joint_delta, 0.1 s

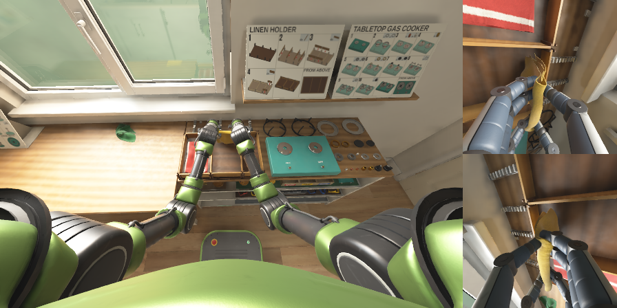R joints -21 17 86 -24 -39 -146, 704 -15 932, 45 14 -88, -89 4 -45, 0, tips 0 -4 146, 12 8 148, -12 9 147. L joints -14 14 90 -16 -38 -155, 703 80 931, 46 -13 -88, 89 6 45, 0, tips 0 6 147, 12 -10 148, -12 -9 148. Torso joints 660. Base. Head 0 58. Camera 103 0 1651, 53 0 -85, 0 -100 0

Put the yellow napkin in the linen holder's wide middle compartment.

R500500496497504503500t500531478i500474485m500473485 L500500497499503501500t500467479i500528485m500527485 B500500500
